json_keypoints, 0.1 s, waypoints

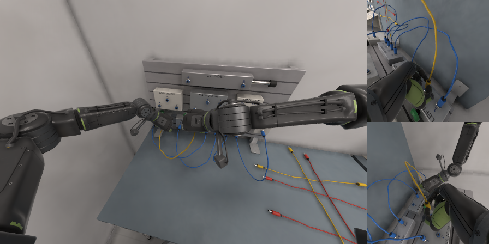R 467 -51 1113, 68 -21 -70, 21 97 -9, 3, tips 18 33 106, 18 58 108, 7 45 63, -10 43 57, -22 42 51. L 619 108 981, 70 13 -70, 26 87 42, 3, tips 18 -34 106, 18 -58 108, 7 -45 64, -10 -43 56, -22 -42 51. Base. Head 0 40. Camera 109 0 1445, 76 0 -65, 0 -100 0
{"right": {"points": [385.8, -25.8, 1197.8, 465.0, -62.0, 1114.4, 469.8, -39.6, 1112.4], "thumb": [17.6, 33.4, 106.3], "index": [18.4, 57.7, 107.9], "middle": [6.6, 45.0, 63.3], "ring": [-10.0, 43.2, 56.8], "little": [-21.7, 41.9, 51.4]}, "left": {"points": [534.6, 92.8, 1065.2, 621.9, 118.0, 985.9, 615.9, 98.2, 976.4], "thumb": [18.1, -33.6, 106.3], "index": [18.3, -57.8, 107.8], "middle": [6.6, -44.8, 63.8], "ring": [-9.9, -42.8, 56.0], "little": [-21.7, -41.9, 51.0]}, "base": [0.0, 0.0, 0.000], "head": [-0.001, 0.700]}

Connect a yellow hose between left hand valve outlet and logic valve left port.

{"right": {"points": [386.1, -25.2, 1197.6, 465.5, -60.5, 1114.2, 469.8, -41.1, 1112.5], "thumb": [17.6, 36.4, 104.4], "index": [19.3, 51.6, 105.1], "middle": [6.6, 45.0, 63.4], "ring": [-10.3, 43.1, 56.0], "little": [-22.0, 41.8, 51.6]}, "left": {"points": [537.6, 92.9, 1065.0, 624.6, 116.9, 985.3, 619.4, 99.5, 976.9], "thumb": [17.4, -36.7, 104.3], "index": [18.9, -52.7, 105.0], "middle": [6.6, -44.9, 63.8], "ring": [-10.3, -42.8, 55.8], "little": [-22.0, -41.9, 51.5]}, "base": [0.1, 0.7, 0.000]}
